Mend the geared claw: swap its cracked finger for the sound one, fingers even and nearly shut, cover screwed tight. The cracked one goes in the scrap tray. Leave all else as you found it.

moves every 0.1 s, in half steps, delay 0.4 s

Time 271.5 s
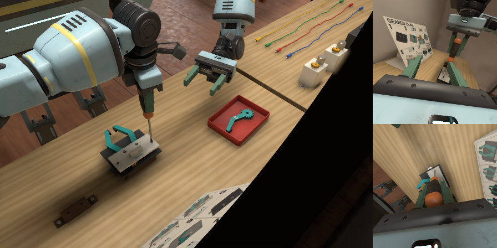C548 R477626376501600500537500407029e417577326 L509624392453500412412500547066e533561484

R502504501499604502500
R502504501499586502500
R498504499500562500500
R499504497500534500500
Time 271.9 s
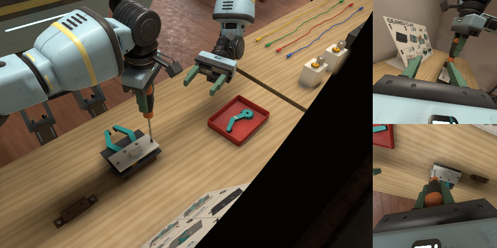C548 R477626376501600500461500408029e417576327 L509624392453500412412500547066e533561484

hold
hold
hold
R500500500
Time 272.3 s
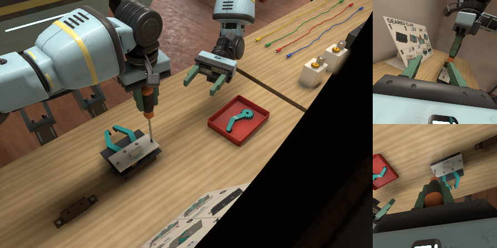C548 R477626376500600500415500448029e418576327 L509624392453500412412500547066e533561484

R498496499
R498490499
R499488497
R500492500
hold
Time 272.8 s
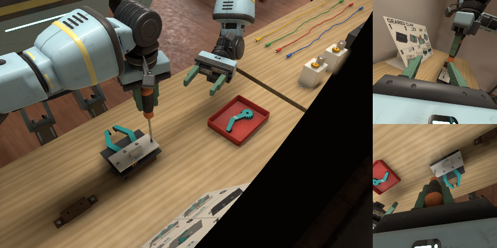C548 R477626376500600500412500453029e417576327 L509624392453500412412500547066e533561484

hold
hold
R500500500500480500500
R499502502500454500500
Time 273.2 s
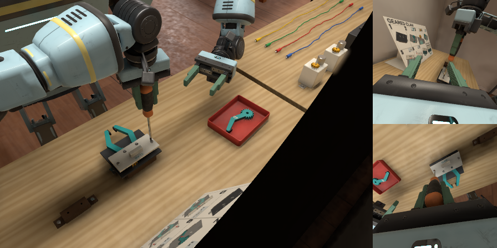C548 R477624376500600500412500453029e417575327 L509624392453500412412500547066e533561484

R500502500500426500500
R500500500500406500500
R501498498500398500500
R500498500500396500500
R498500499500394500500
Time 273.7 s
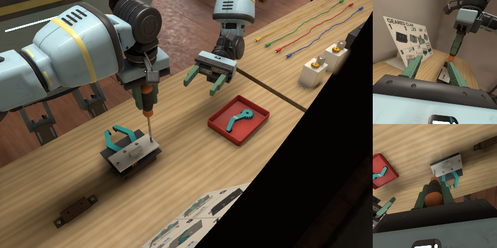C548 R477624376500600500421499439029e418575327 L509624392453500412412500547066e533561484

R498502499500394500500
R499500497500394500500
R500500500500394500500
R502500501500394500500
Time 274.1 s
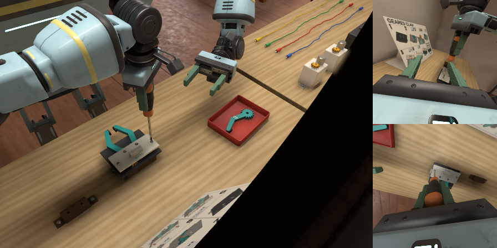C548 R477624376500600499472499404029e418576327 L509624392453500412412500547066e533561484

R502500501500394500500
R501498498500394500500
R501498498500394500500
R503498499500394500500
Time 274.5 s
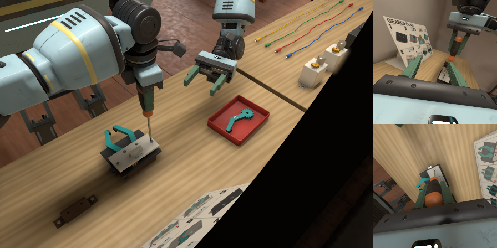C548 R477624375500600499548499412029e418577327 L509624392453500412412500547066e533561484

R502498501500396500500
R503500503499396502500
R504500501499394502500
R500500500500394500500
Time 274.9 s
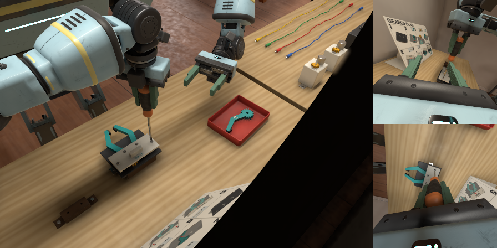C548 R477624375501600500598499482029e418578327 L509624392453500412412500547066e533561484

R499500502500394500500
R499500502500394500500
R499500502500394500500
R499500502500396500500
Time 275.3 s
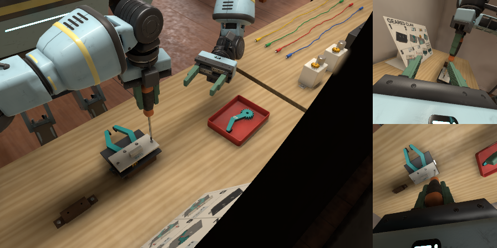C548 R478624376500600500588500548029e418578328 L509624392453500412412500547066e533561484

R500500500500398500500
R500500500500416500500
R500500500500440500500
R500500500500468500500
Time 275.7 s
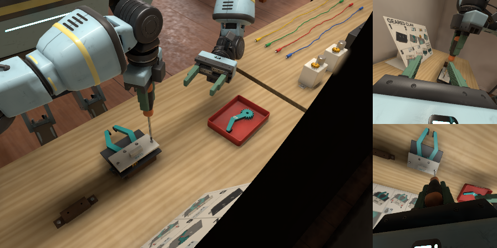C548 R478624376500600500527500596029e418579328 L509624392453500412412500547066e533561484

hold
hold
R502500501500500500500
R503502499
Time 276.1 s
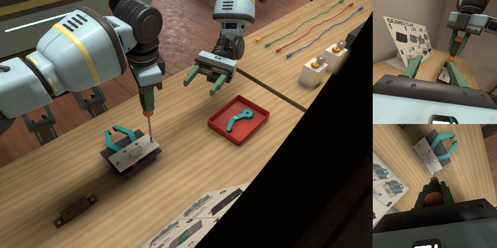C548 R477624376500600500458500591029e418579328 L509624392453500412412500547066e533561484

R503504499
R503506499
R501506498
R500506500
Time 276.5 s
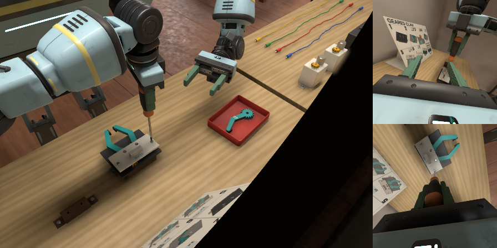C548 R478624376500600500453500588029e418580328 L509624392453500412412500547066e533561484

R500508500
R502508501498500499500
hold
hold
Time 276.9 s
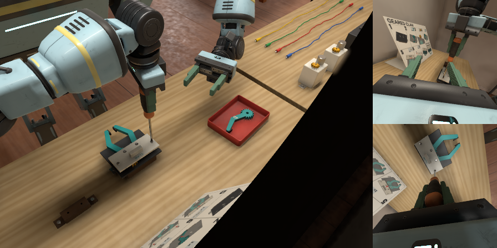C548 R478625376499600501453499588029e418580328 L509624392453500412412500547066e533561484

hold
R499506496501522498500
R498506499499546497500
R502506501498574499500
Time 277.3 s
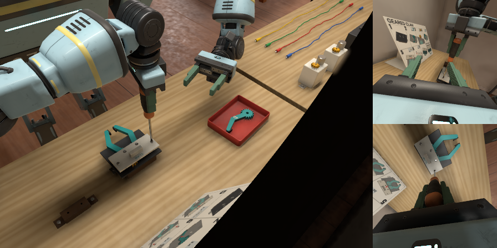C548 R478626376499600500453499588029e419580328 L509624392453500412412500547066e533561484

R502506501498594499500
R501506496500604500500
R499506496501606498500
R497506497501608498500
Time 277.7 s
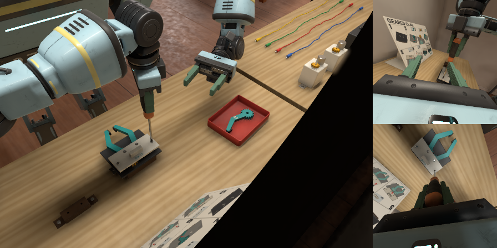C548 R478626376500600501468499595029e418580328 L509624392453500412412500547066e533561484

R498506499498608499500
R497506497500608500500
R496506499500608500500
R496506499500606500500
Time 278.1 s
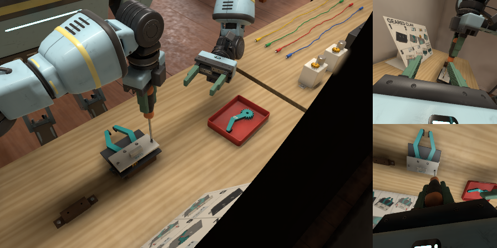C548 R478626376500600501548499588029e418580328 L509624392453500412412500547066e533561484

R499506502499606502500
R499506502499608502500
R497506501500608500500
R497506501500608500500
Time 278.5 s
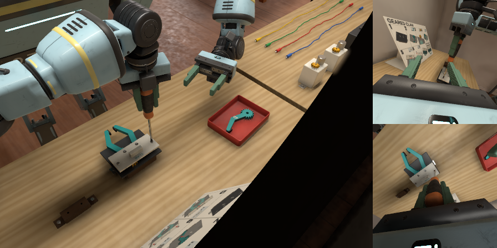C548 R477626376501600500596499528029e418580327 L509624392453500412412500547066e533561484

R499506497502606501500
R499506497502606501500
R497506501500608500500
R497506501500608500500
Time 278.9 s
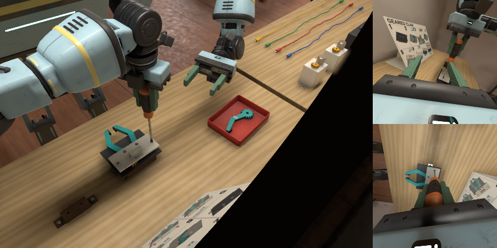C548 R477626376501600499588499452029e418580327 L509624392453500412412500547066e533561484

R499504502500606500500
R499504502500608500500
R499504504500606500500
R499504502500606500500
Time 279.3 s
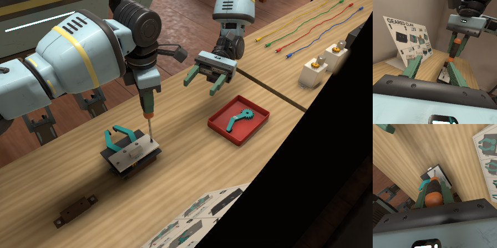C548 R477626376501600499528499404029e418580327 L509624392453500412412500547066e533561484

R501504498502604501500
R501504498502586501500
R499504502500562500500
R504504501499534502500
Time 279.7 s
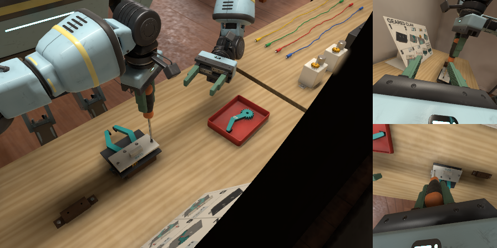C548 R477626376501600499452499412029e418579327 L509624392453500412412500547066e533561484

R502504501499514502500
hold
hold
R500500500
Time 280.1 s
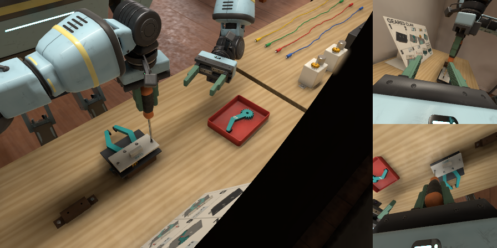C548 R477626376500600499415500448029e418579327 L509624392453500412412500547066e533561484

R502494501
R500490500
R500488500
hold
hold
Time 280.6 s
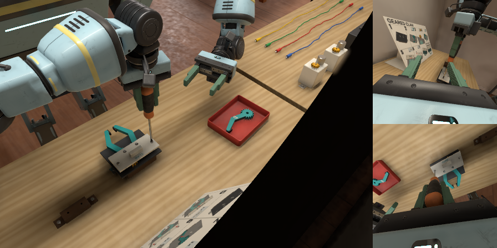C548 R477626376500600499412499453029e418579328 L509624392453500412412500547066e533561484

hold
R500498500500478500500
R500498500500452500500
R498500499500426500500
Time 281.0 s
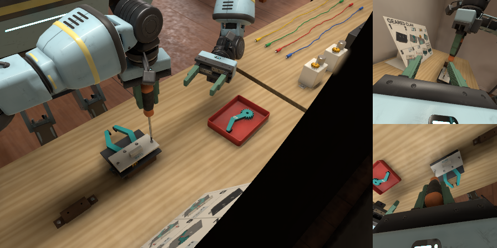C548 R478624376500600499412499453029e418578328 L509624392453500412412500547066e533561484

R498500499500406500500
R498500499500396500500
R499500497500396500500
R499502497500396500500
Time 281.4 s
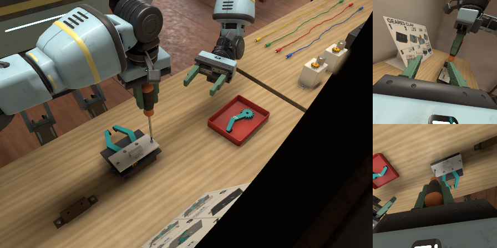C548 R478624376500600499418499443029e418578328 L509624392453500412412500547066e533561484

R499502497500394500500
R498500499500394500500
R498498499500396500500
R502500501499396502500
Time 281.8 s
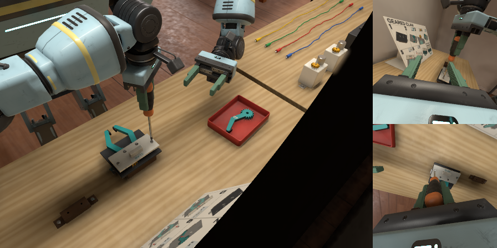C548 R477624376500600499482499402029e418578327 L509624392453500412412500547066e533561484

R502500501499394502500
R500500500500394500500
R502500501500394500500
R502500501500394500500
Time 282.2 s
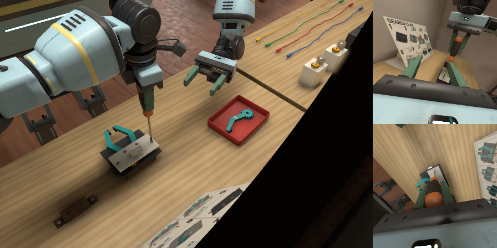C548 R477624376501600499549499413029e418579327 L509624392453500412412500547066e533561484

R500500500500394500500
R500500500500394500500
R504500501499396502500
R504498501499396502500
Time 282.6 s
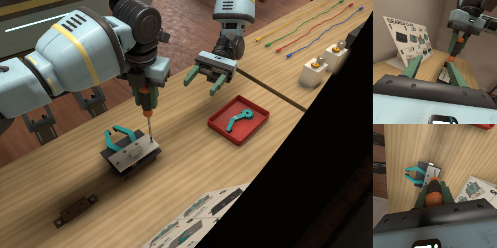C548 R477624376501600500598499482029e418579327 L509624392453500412412500547066e533561484

R503498499500394500500
R502498501500394500500
R500500500500394500500
R500500500500394500500
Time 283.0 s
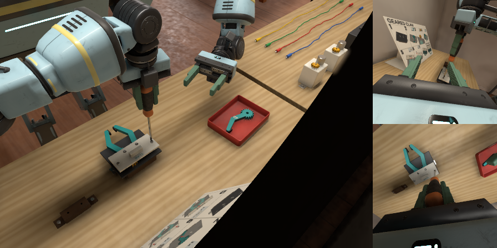C548 R477624376500600500583500556029e418580328 L509624391453500412412500547066e533561484

R500500500500398500500
R502500501499418502500
R502500501499440502500
R500500500500466500500
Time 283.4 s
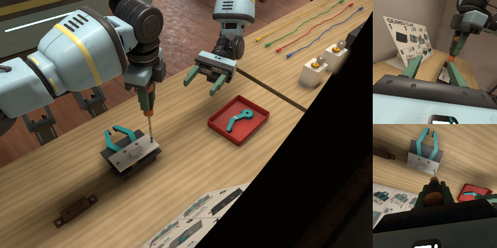C548 R478624376500600500527500596029e418580328 L509624391453500412412500547066e533561484

hold
hold
hold
R499500502
